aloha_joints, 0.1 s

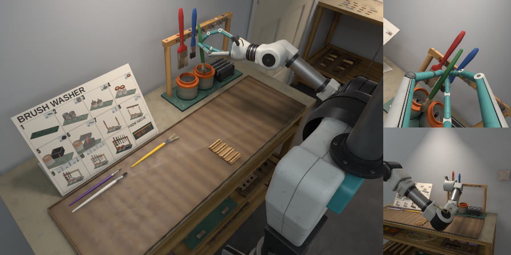R joints -1 50 14 111 -120 30 -100, 659 -367 284, 97 19 -14, 20 -98 8, 11, tips 0 -16 198, 8 5 197, -9 6 198. Torso joints 382. Base. Camera -30 386 851, 49 -50 -72, -70 -71 2
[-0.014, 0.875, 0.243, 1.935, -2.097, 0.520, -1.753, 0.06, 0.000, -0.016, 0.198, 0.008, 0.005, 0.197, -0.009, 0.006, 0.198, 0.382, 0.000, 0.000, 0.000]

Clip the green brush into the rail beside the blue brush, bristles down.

[0.014, 0.770, 0.321, 1.899, -2.236, 0.503, -1.690, 0.00, 0.000, -0.006, 0.195, 0.009, -0.001, 0.197, -0.009, -0.001, 0.197, 0.382, 0.000, 0.000, 0.000]
